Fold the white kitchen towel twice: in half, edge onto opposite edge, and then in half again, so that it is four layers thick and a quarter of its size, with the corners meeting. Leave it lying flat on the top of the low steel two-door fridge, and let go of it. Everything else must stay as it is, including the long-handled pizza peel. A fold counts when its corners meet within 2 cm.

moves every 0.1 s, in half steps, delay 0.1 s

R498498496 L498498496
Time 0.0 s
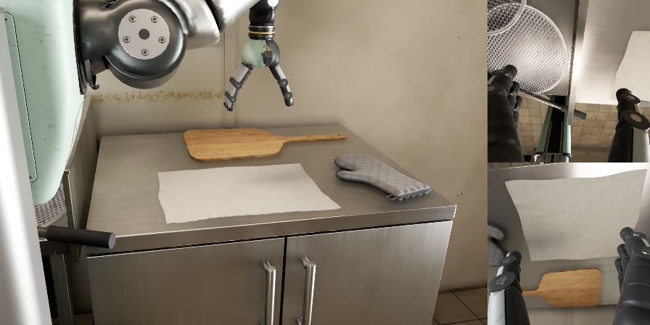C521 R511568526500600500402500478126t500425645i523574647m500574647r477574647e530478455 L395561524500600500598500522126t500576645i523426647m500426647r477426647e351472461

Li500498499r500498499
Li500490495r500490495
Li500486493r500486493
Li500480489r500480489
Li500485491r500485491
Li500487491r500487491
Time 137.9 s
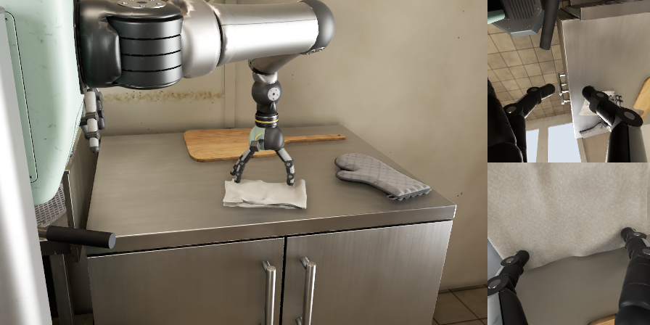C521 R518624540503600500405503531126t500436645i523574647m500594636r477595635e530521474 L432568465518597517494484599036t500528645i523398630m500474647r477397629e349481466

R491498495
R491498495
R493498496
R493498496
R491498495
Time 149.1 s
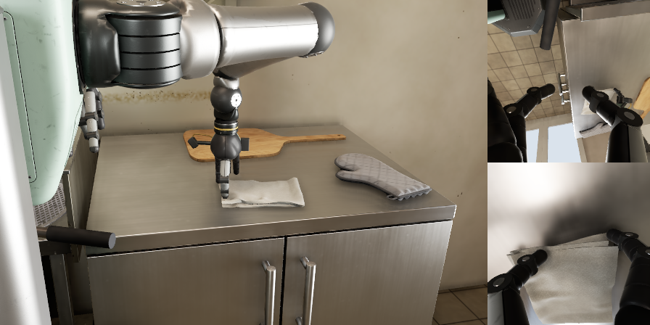C521 R491625527500600499503501600116t500460643i523556647m500594636r477595635e530522474 L432568464518597517494484599036t500528645i523398630m500474647r477397629e349481466

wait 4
Rt500497500
hold
hold
R498504496499500499500
R498502496496500499500
hold
hold
hold
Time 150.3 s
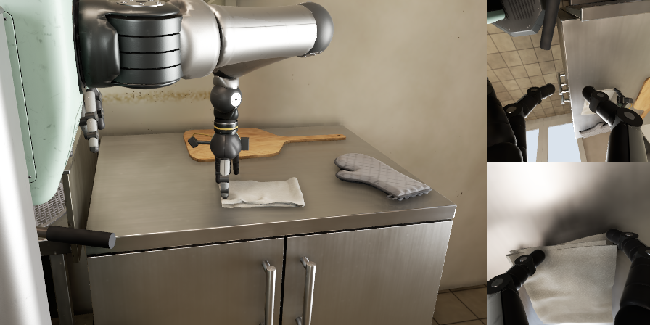C521 R491625527500600498503502600118t500458643i523556646m500594636r477595635e529522474 L432568464518597517495484599036t500528645i523398630m500474647r477397629e349481466

Rt500495501
hold
hold
Rt500496500
Rt500497500
hold
hold
Rt500499500
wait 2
R500498494506500500500
R500492494513500501500
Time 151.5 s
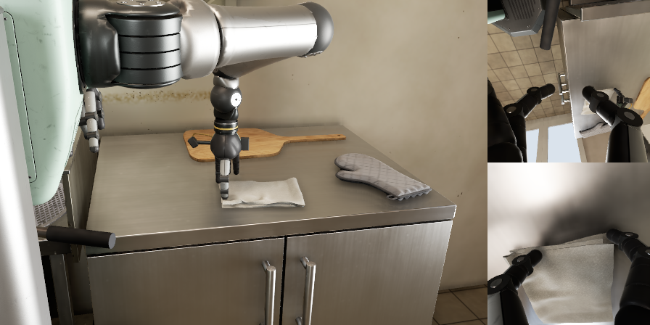C521 R491625527500600500503500600122t500454644i523556647m500594636r477595635e530522473 L432568465518597517494484599036t500528645i523398630m500474647r477397629e349481466

R500480494
R501470501
R514466523497496500500
R528470544496494499500
R535478554496492499500e474486528
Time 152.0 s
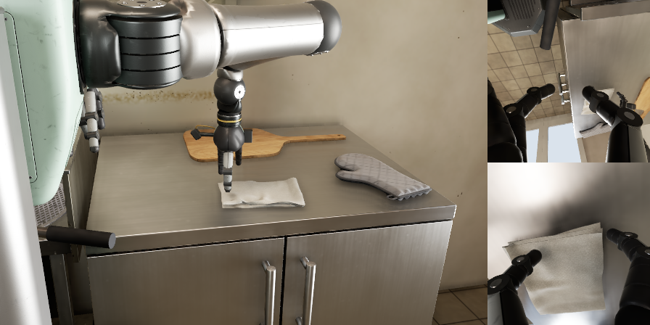C521 R495618532500600502501498600122t500454644i523556647m500594636r477595635e531520473 L432568464518597517495484599036t500528645i523398630m500474647r477397629e349480466

R534486552496492499500e470486533
R520490532
R506496508
hold
hold
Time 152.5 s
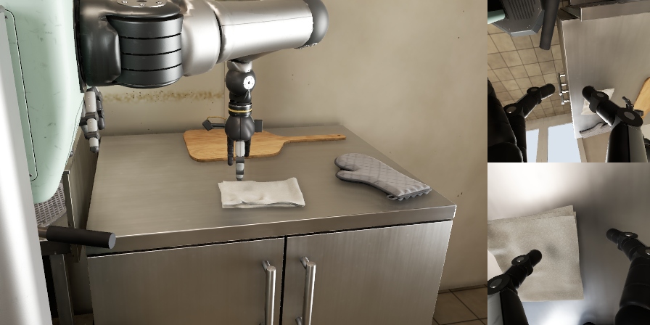C521 R500617539500600500497500600123t500454644i523556647m500594636r477595635e527518477 L432568465518597517494484599036t500528645i523398630m500474647r477397629e349480466

R490478491501498499500
R478456483500496500500
R466438472500494500500e505472491
R457432464500494500500e502462491
R448432459500492500500e502462491
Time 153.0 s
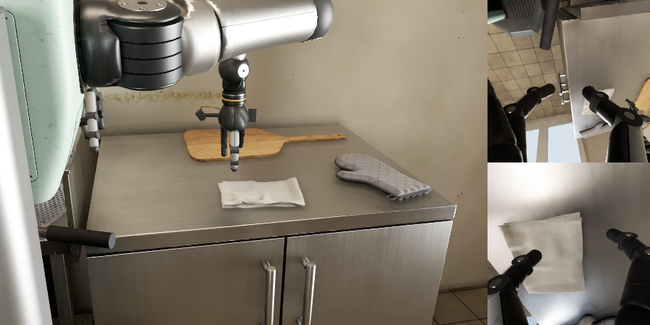C521 R493605534500600501493499600123t500454644i523556647m500594636r477595635e529513474 L432568465518597517495484599036t500528645i523398630m500474647r477397629e349481466

R446438456499490499500e498464496
R441446452499490499500e493460499
R438454449499490501500e489462501
R434460448499490501500e490470502
R432466447499488501500e483466506
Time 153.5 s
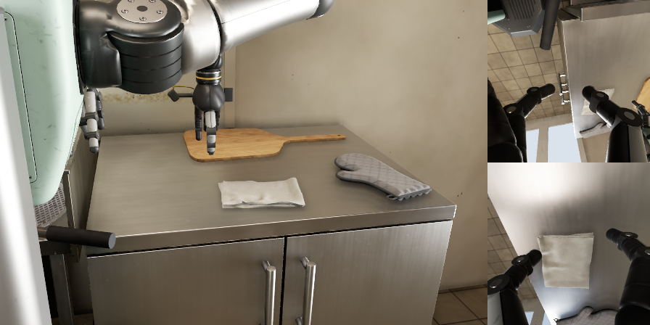C521 R477592522500600501484499599123t500454644i523556647m500594636r477595635e528503472 L432568465518597517495484599036t500528645i523398630m500474647r477397629e349481466

R446476456499490499500e481468509
R460484466499494499500e483480509
R479494481e492494506
R493496493499498501500e497498503
hold
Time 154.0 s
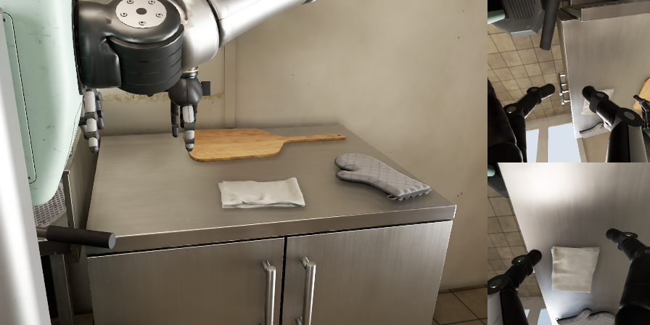C521 R469588515501600500478500598123t500454644i523556647m500594636r477595635e526498474 L432568465518597517494484599036t500528645i523398630m500474647r477397629e349480466

hold
hold
hold
hold
hold
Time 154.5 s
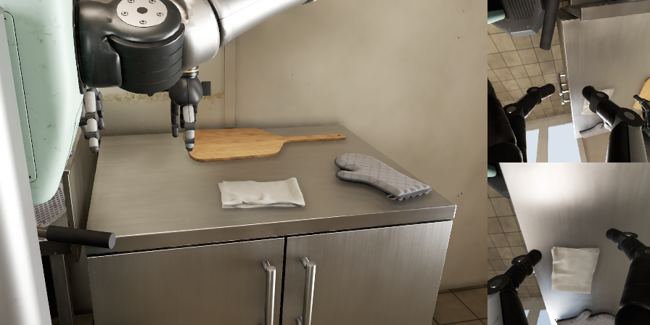C521 R469588515500600500478500598123t500454644i523556647m500594636r477595635e526498474 L432568465518597517495484599036t500528645i523398630m500474647r477397629e349480466

hold
hold
hold
hold
hold
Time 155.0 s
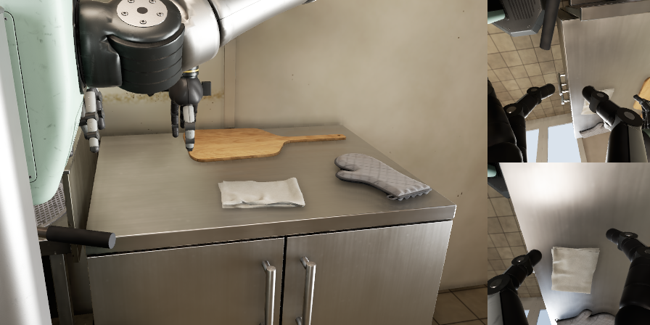C521 R469588515500600500478500598123t500454644i523556647m500594636r477595635e526498474 L432568465518597517494484599036t500528645i523398630m500474647r477397629e349480466

hold
hold
hold
hold
hold
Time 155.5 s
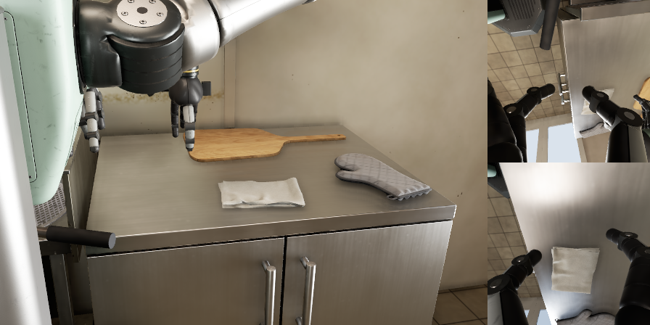C521 R469588515500600500478500598123t500454644i523556647m500594636r477595635e526498474 L432568465518597517494484599036t500528645i523398630m500474647r477397629e349480466

done
